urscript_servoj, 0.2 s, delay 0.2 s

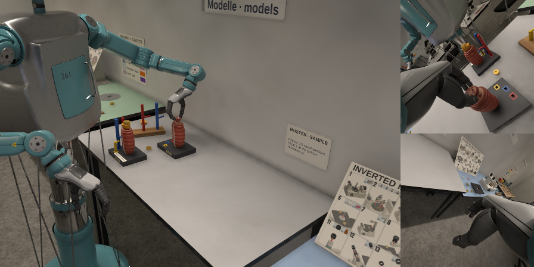R joints -17 59 -5 121 31 -53 36, 367 -370 176, 1 0 -100, 100 0 1, 65, tips 15 7 125, 21 87 126, 4 87 125. L joints 43 48 -45 70 94 -102 -117, 383 348 181, -1 -2 -100, 64 77 -2, 24, tips 15 -25 125, 21 -63 125, 5 -64 126. Torso joints 488. Base. Camera 851 -1048 750, -22 89 -41, 97 25 0
servoj([-0.2974, 1.0236, -0.0804, 2.1078, 0.5327, -0.9274, 0.6287]) # right
rq_move(81) # right
set_thumb([0.015, 0.007, 0.125]) # right
set_index([0.021, 0.087, 0.126]) # right
set_middle([0.004, 0.087, 0.125]) # right
servoj([0.7453, 0.8352, -0.7851, 1.2175, 1.6351, -1.7796, -2.0452]) # left
rq_move(191) # left
set_thumb([0.015, -0.025, 0.125]) # left
set_index([0.021, -0.063, 0.125]) # left
set_middle([0.005, -0.064, 0.126]) # left
set_torso([0.488])
set_base([0.000, 0.000, 0.0000])

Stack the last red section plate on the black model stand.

servoj([0.7431, 0.8291, -0.7873, 1.2052, 1.6298, -1.7746, -2.0542]) # left
rq_move(231) # left
set_thumb([0.015, -0.039, 0.121]) # left
set_index([0.021, -0.055, 0.123]) # left
set_middle([0.005, -0.058, 0.124]) # left
